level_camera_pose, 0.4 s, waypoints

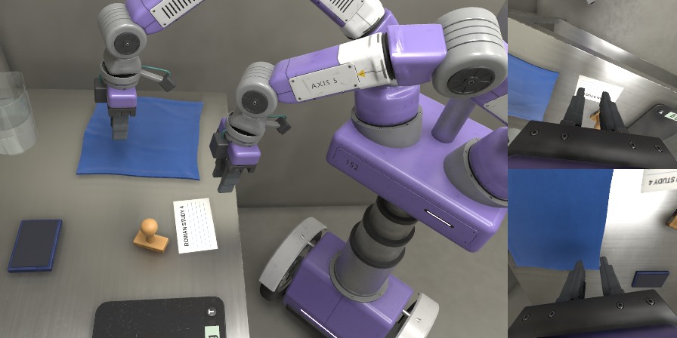R -208 641 654, -14 99 -2, 28 2 -96, 28. L 11 657 548, -20 98 -4, 31 3 -95, 28. Camera 762, 8 75 66, 99 -11 0
R448660413486599498528502404028 L503664387480598496531503405028

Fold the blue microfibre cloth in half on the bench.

R424680411480598500502500400028 L484680412469595499502500400028
